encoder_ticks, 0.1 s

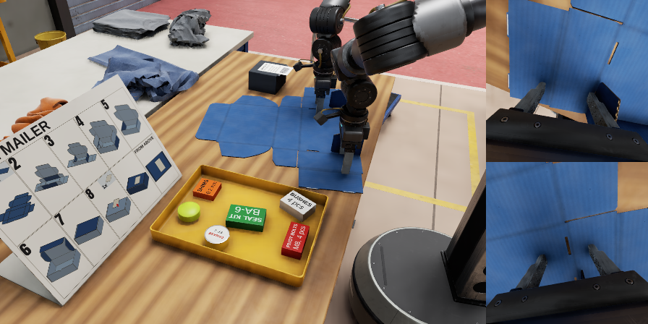R joints 76 13 -119 79 -56 -8 -27, 505 -144 15, 0 0 -100, 6 -100 0, 80. L joints 73 20 -116 99 -61 -20 -10, 422 159 24, 0 0 -100, 6 -100 0, 80. Torso joints 875. Base. Camera 526 1025 635, 16 -78 -60, -98 -20 0
2907,2199,696,2947,1411,1958,1744,80,2879,2278,733,3175,1353,1817,1939,80,875,0,0,2048

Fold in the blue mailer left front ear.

2901,2196,693,2937,1416,1959,1738,80,2876,2224,751,3121,1330,1867,1955,80,875,0,0,2048
